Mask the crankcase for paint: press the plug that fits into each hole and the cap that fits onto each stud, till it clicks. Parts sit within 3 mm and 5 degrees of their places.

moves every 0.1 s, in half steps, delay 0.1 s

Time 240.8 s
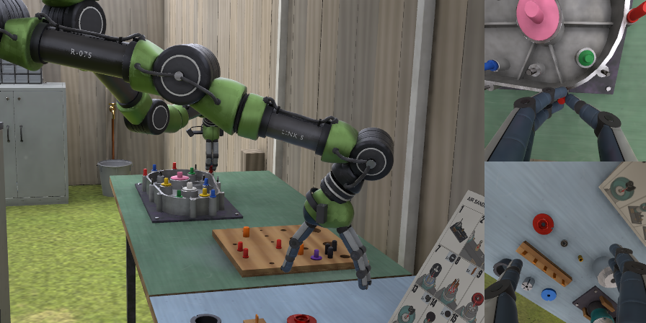C512 R539609536500600499590500457126t500425646i512574647m488574647e475522541 L474620812501600493481507598000t500508645i512494646m488491647e431566725

L497506500
L497506497
L496508496t500497499
L496510496i500502499m500505498
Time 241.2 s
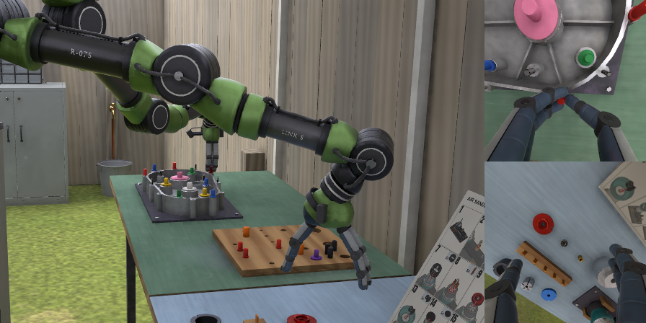C512 R539609536500600499590500457126t500425646i512574647m488574647e475522541 L474621812501600493481507598000t500507645i512495646m488491647e431566725

Lt500496498
hold
L496506496
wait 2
L496502496
L494500497
L494496497
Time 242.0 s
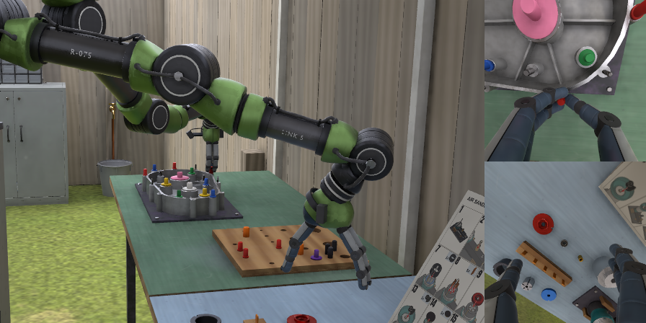C512 R539609536500600499590500457126t500425646i512574647m488574647e475522541 L474622812501600493481507598000t500507644i512495645m488492646e431566725

L496492496
hold
hold
hold
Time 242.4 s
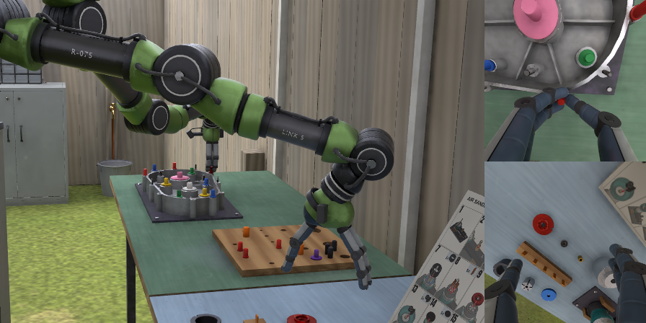C512 R539609536500600499590500457126t500425646i512574647m488574647e475522541 L474622812501600493481507598000t500507644i512495645m488492646e431567725

Lt500496499
Lt500500499i500498500m500501499
Lt500506500i500491501m500495500
Lt500511500i500487501m500491500
L496494499t500511501i500487501m500490500
L496496499t500507501i500491501m500491500
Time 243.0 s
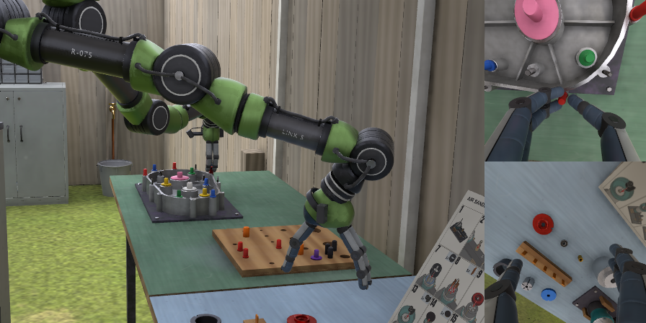C512 R539609536500600499590500457126t500425646i512574647m488574647e475522541 L474621812501600493481507598011t500515645i512487646m488487646e431567725

Li500496500m500495500
Li500499500m500499500
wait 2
L499492499
L499484499
